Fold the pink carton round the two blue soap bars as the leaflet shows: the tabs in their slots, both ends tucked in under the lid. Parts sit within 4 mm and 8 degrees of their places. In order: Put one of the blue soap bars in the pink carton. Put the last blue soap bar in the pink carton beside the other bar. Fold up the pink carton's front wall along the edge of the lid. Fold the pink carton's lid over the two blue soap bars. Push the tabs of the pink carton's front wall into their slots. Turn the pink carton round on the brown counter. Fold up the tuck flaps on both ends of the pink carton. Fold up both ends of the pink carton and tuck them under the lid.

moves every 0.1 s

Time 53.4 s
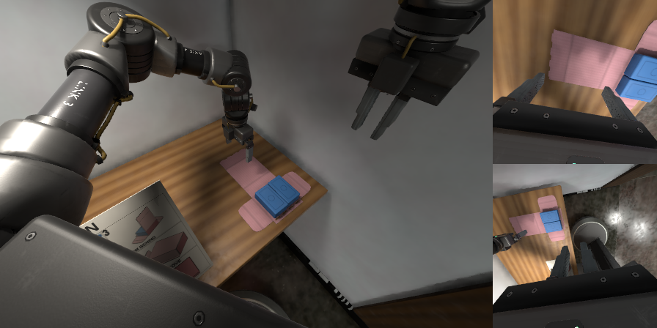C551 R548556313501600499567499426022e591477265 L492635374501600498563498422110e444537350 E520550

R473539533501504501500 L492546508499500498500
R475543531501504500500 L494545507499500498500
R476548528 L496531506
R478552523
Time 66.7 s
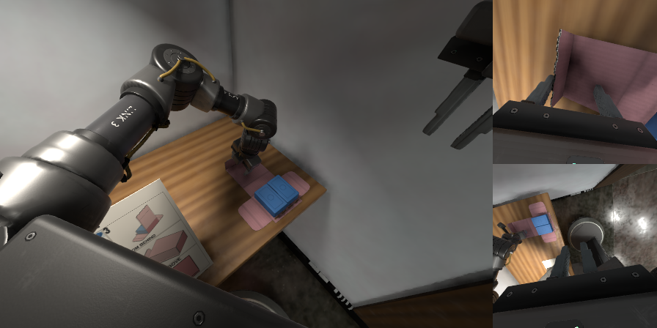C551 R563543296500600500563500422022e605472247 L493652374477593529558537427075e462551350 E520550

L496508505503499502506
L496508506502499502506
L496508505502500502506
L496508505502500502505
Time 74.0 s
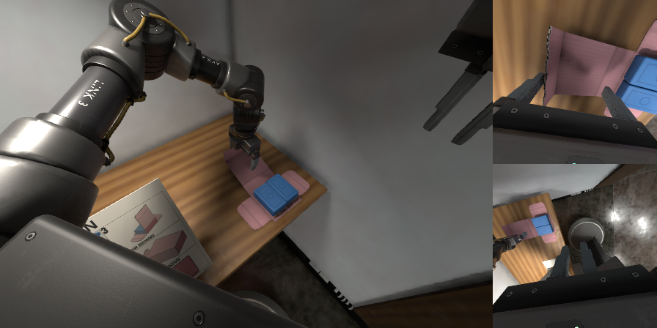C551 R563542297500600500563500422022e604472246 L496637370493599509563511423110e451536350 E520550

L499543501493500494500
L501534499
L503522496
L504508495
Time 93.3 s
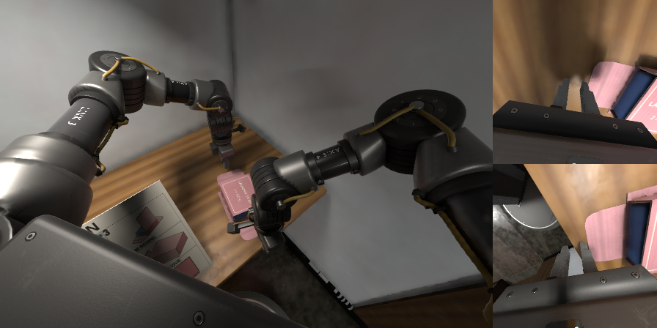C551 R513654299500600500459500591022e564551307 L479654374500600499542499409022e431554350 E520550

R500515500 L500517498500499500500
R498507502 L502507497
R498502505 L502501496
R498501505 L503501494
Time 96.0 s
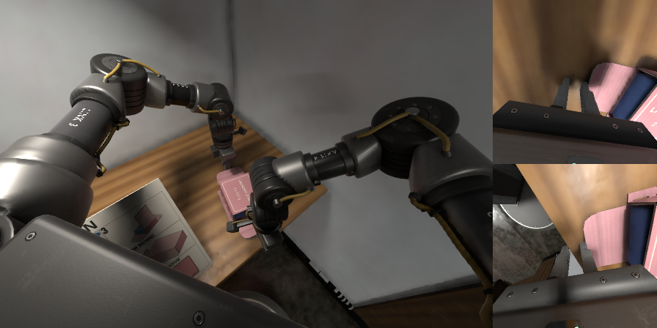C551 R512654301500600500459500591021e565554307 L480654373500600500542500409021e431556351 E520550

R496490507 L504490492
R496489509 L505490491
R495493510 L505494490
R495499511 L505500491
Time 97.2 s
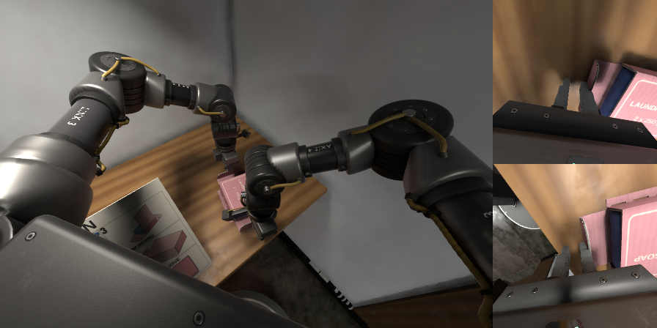C551 R509651307500600499459501591020e563555307 L483651366500600501542501409020e432555351 E520550

R496483509 L505484489
R495485512 L506486488
R494488514 L507489486
R493490517 L507492485
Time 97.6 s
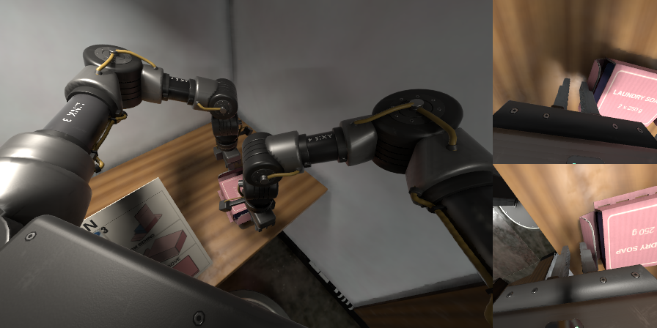C551 R507645312500600499459501591020e562551308 L485645363499600501542501409020e431551351 E520550

R496493511504500502500 L505494490496500498500
R501496500510500504500 L499497501490500495500
R506498489515500506500 L494498512484500493500
R508497482518500508500 L492498518482500492500
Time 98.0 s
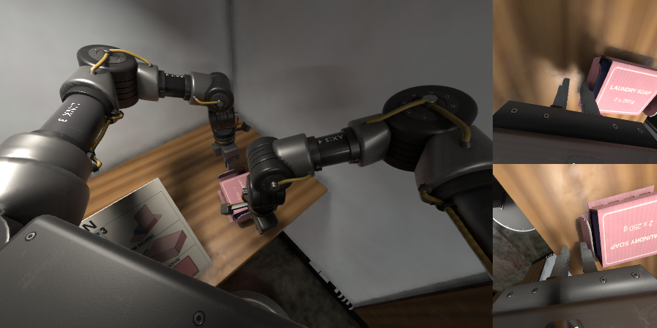C551 R508644310494599513459486590022e565549307 L484644363506599486542485410022e429551350 E520550

R506498483515500507500 L494498515486500493500
L496499508492500496500
R500500497
R500500500500500500500
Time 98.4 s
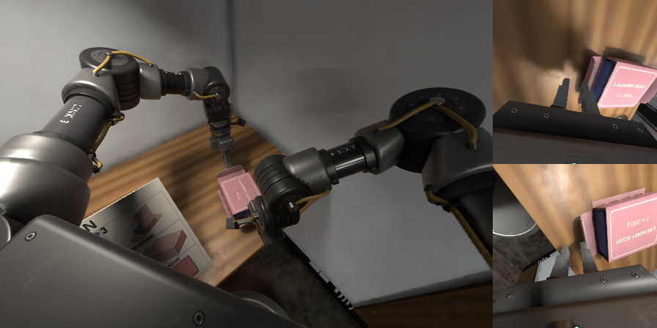C551 R509643307490597523460474588022e569550307 L483644367511596476540474412022e429552351 E520550

hold
hold
R498504504507500503500 L503503495493500497500
R496507508513500506500 L505506491487500493500
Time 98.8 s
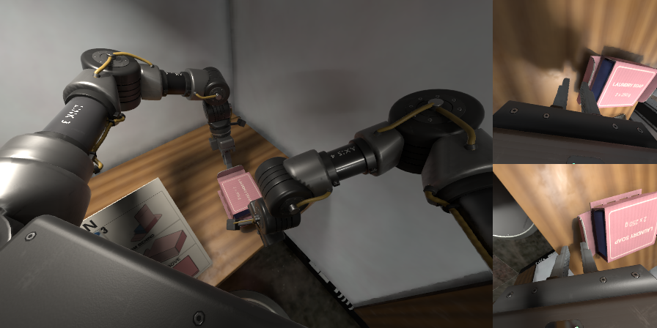C551 R509644308488596526461471587022e569551307 L483644366512596474540471413022e430553351 E520550

R496507508515500507500 L505507491485499493500
R498504506512500506500 L504505494488499494500
R499503504511500505500 L503504495490500495500
R499503504511500505500 L502503495490500495500
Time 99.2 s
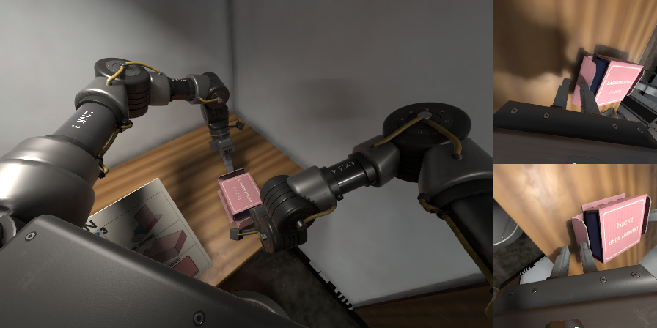C551 R508646311480587544464451580022e570556307 L485646363521587456537451421022e433558351 E520550

R498505506513500506500 L502504494487500494500
R497506507515500507500 L503506492484500493500e530511499
R497505507514500506500 L503506492486500494500
R497502507512500505492 L504503494489500495492
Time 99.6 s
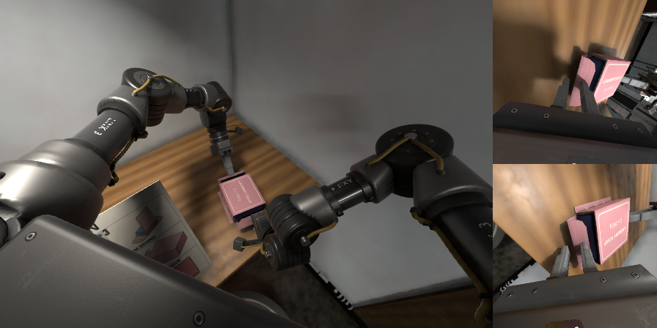C551 R506650313473576559469435569022e572566306 L486650360528576441532435432022e442563350 E520550

R497500508509500504500e508509498 L504500492492500496500
R497496510507500503500e507502499 L505496491493500497500
R497495509506500503500e505498500 L504496491494500497500
R498496505505500502500e505499499 L503497494495500498500
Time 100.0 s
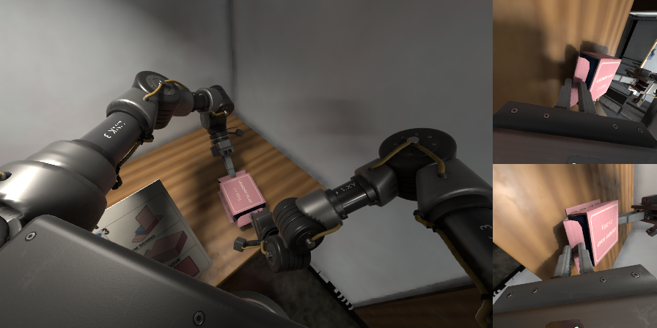C551 R506648316470569566472427563014e575567305 L487648358531568434529427438014e447565350 E520550

R500498502503500501500e503500499 L501499497497500499500
hold
hold
hold
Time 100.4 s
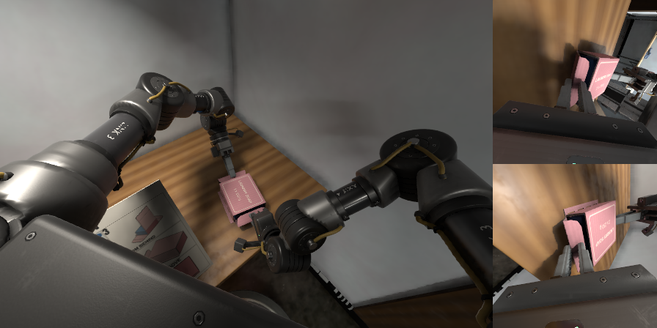C551 R505648317469567567472426561014e576568305 L488649357532567433528426439014e448566350 E520550

hold
R499500501501500501500e502501499 L500499499
R498500503e505504499 L500498498499501500500
R498500503e507505498 L500497498
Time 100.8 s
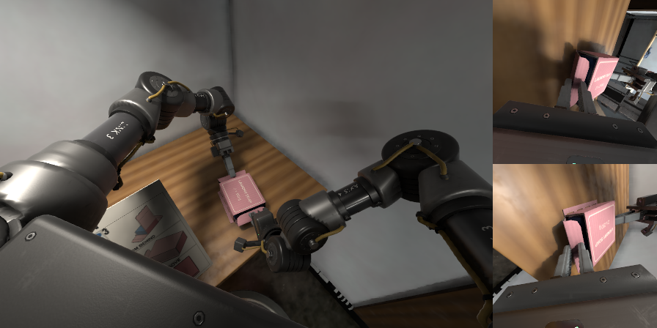C551 R505648317469567568473425561014e577568305 L488648357531566432528425440014e448565350 E520550

R499499503501500500500e506504498 L501497498499500499500
R499498502502500501500e503501499 L501498498499500499500
R498498502e500499500 L501498497498500499500
R498498502501500501500e499497501 L501498497
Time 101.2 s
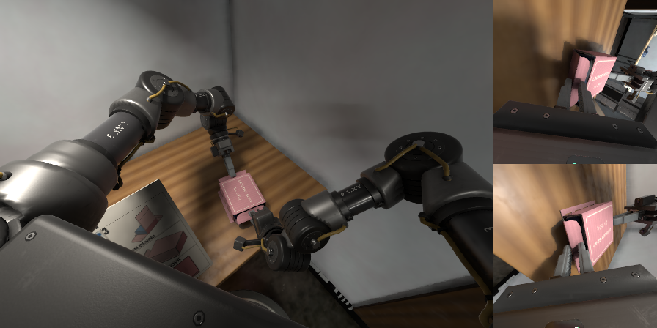C551 R505647318468565569473424560014e578569304 L488647356532565431527424441014e448565350 E520550

R498497502501500500500e498496500 L502498498
R499496501501500500500e500499500 L501497498
R499494501501500500507e503502499 L501495498499500500508
R498494501499500500500 L501495497501500500500
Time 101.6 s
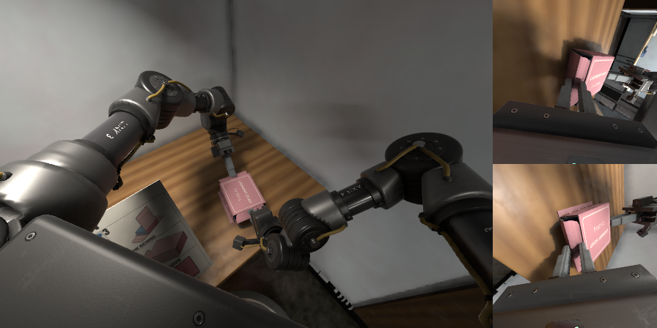C551 R504646319468565569473424559022e579569304 L488646355532564431527424442021e448565350 E520550

R498494504497500499510 L502494495503500501514
R497496505495500498500e501508498 L502495493505500502500e473493502
R497496506494500497500e498504500 L502496494506500503500
R498498504 L502497497
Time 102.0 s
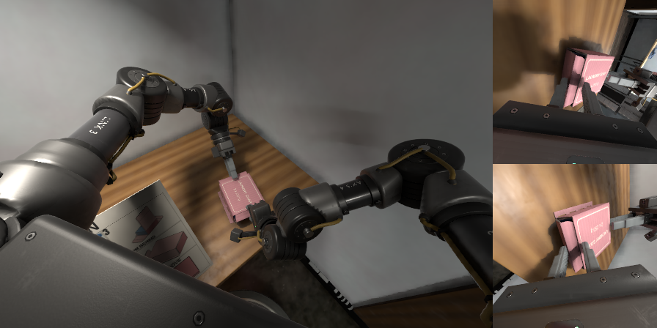C551 R503645320470570565471428563028e579572304 L489645353530569435529428437029e440563350 E520550

hold
hold
R501500500500500500500 L501499499
hold
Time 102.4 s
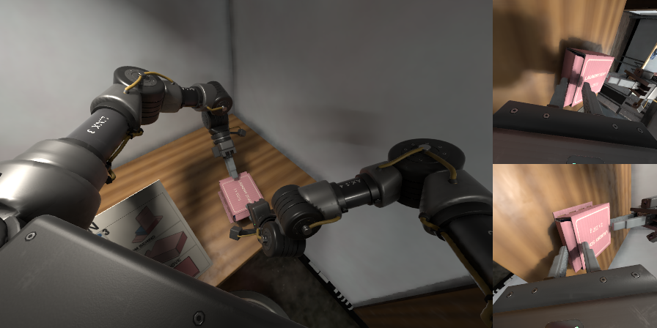C551 R503645321471571564471429565028e579572304 L489645353530571436529429436029e439562350 E520550

hold
hold
R499498503497500498506
R498497505493500497512
R496496507491500496500
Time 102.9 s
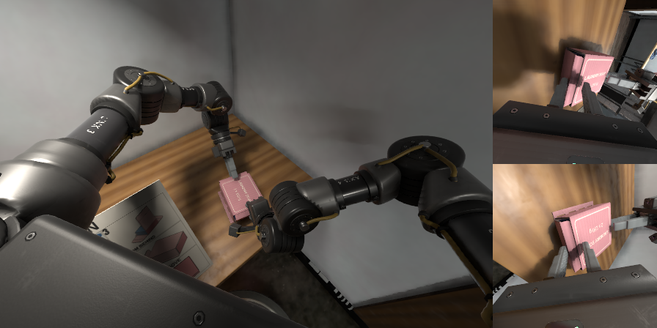C551 R503644322472574561469433567037e578570304 L489644353530571436529429436029e438562351 E520550

R497497506490500496500
R497498507489500495500
R497499507489500495500
R496499507489500495500
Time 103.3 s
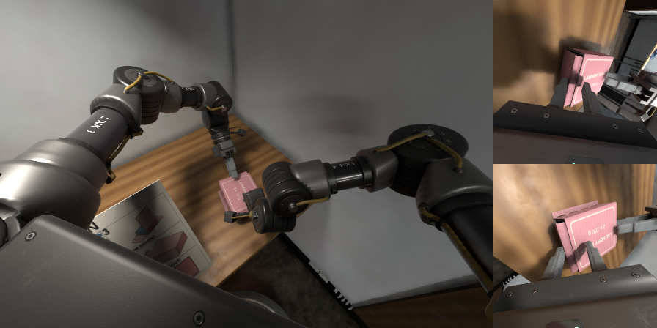C551 R502644324477584549465446576041e574564306 L489644353530571436529429436029e439562351 E520550

R496500507490500495500 L500500498501500501511
R497500506491500496500 L502499494507500503500
R497500505493500497500 L504498491513500506500
R498500502496500498500 L504498491516500507500
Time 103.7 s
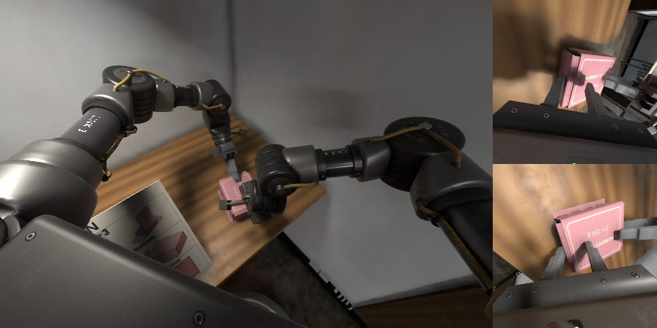C551 R501644326482591538462458583041e571562306 L490644352527577442532436430041e433561350 E520550

L504498491514500506500
R500500501 L504499492512500505500
L504499493510500504500
L504500494509500504500
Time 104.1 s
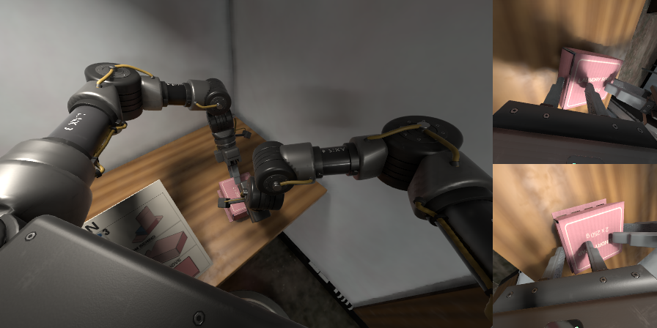C551 R501644326483592536462460583041e570561306 L491644350521587455537451421041e428559350 E520550

L503500494507500503500
L503500495504500502500
hold
hold
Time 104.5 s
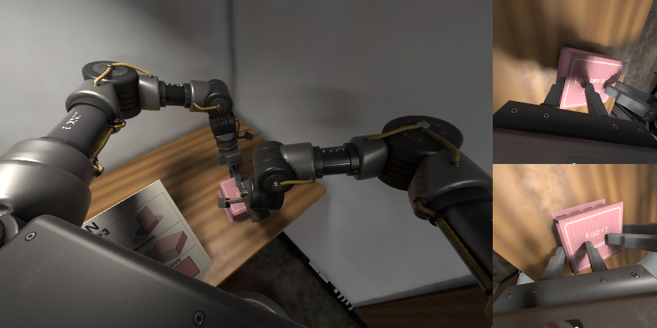C551 R501644326483592536462460583041e570561306 L492645348517592463539460417041e428558350 E520550

hold
R499500502
R499500504
R498500505
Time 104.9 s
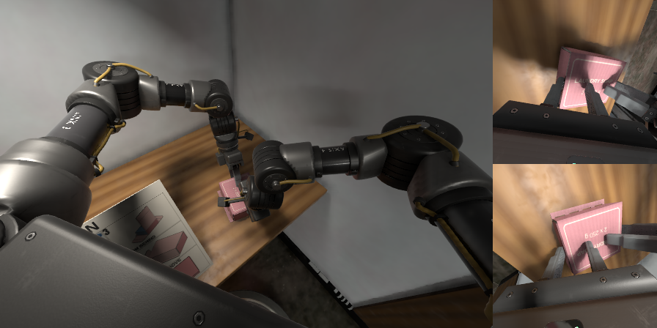C551 R500644327483592536462460583041e570561306 L492645348517592463539460417041e428558350 E520550

R498500505
hold
R499500502
hold
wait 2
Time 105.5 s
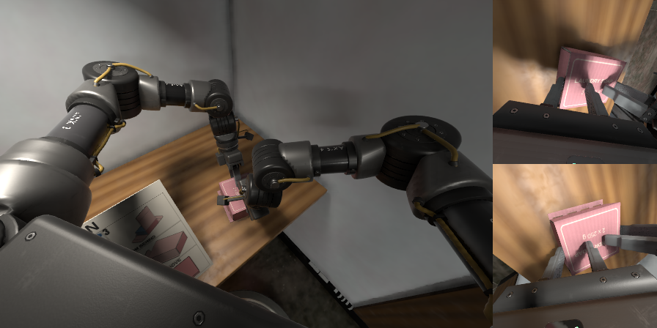C551 R500644328483592536462460583041e569561306 L492645348517592463539460417041e428558350 E520550

R503497495 L498496505
R506493487500501500519 L494491513500500499519
R510483477499500499500 L490481523502500500500
R512473471497500499540e501464502 L487472528503500502540e501473501
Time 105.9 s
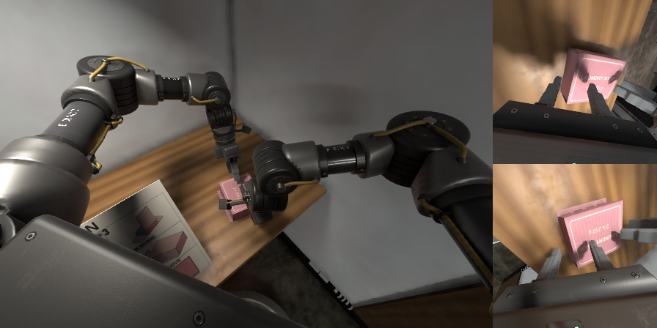C551 R502641323484592536462461584054e571559307 L489641353517592464538460417051e427556350 E520550

R513466469496500498500e498445501 L486465532504500502500e503462500
R514466470495500498500e496442499 L487465530505500502500e504461498
R509477479e498462498 L491476520e503473498
R504491490498500499500e499486499
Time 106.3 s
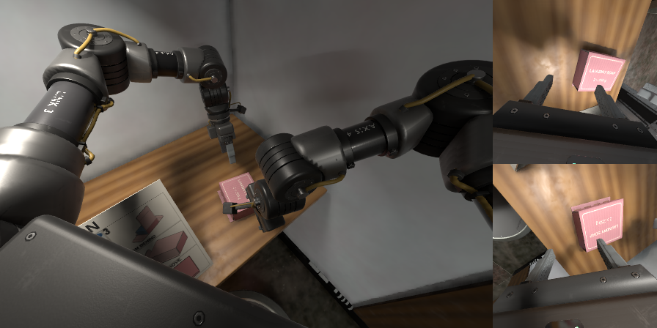C551 R507629313485594532461465585080e570540307 L485629364515594469539466415080e428542350 E520550

Re499498500
hold
hold
hold
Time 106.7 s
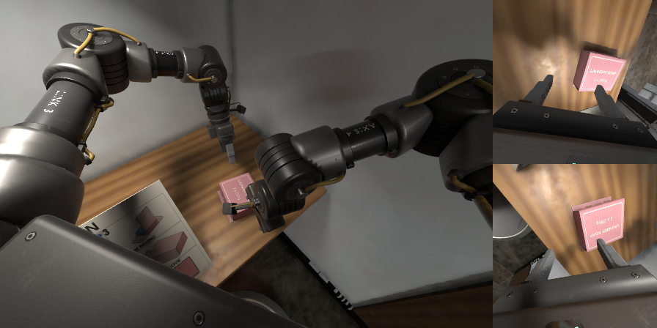C551 R507629312486594531461466586080e570540306 L484629364515594469539466415080e428542350 E520550

hold
R500500499 L501499499
hold
hold
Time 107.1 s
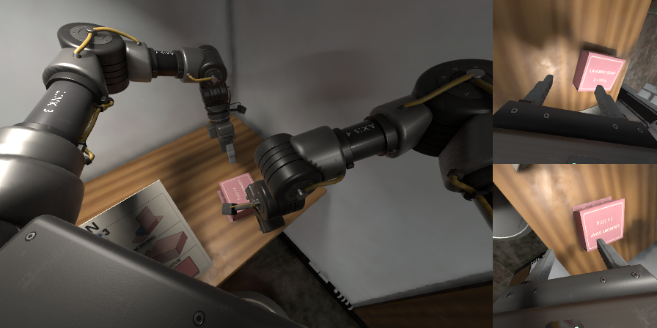C551 R507629312486594531461466586080e570540306 L485629364515594469539466415080e428542350 E520550

hold
hold
hold
hold
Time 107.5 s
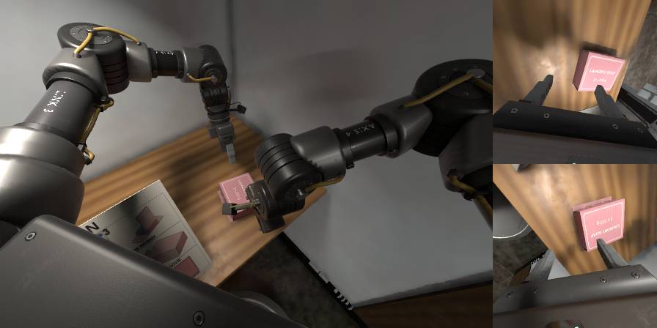C551 R507629312486594531461466586080e570540307 L485629364515594469539466415080e428542350 E520550

hold
hold
hold
hold
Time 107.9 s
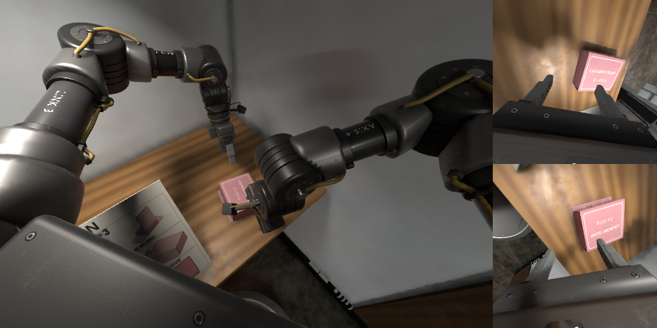C551 R507629312486594531461466586080e570540306 L485629364515594469539466415080e428542350 E520550

done
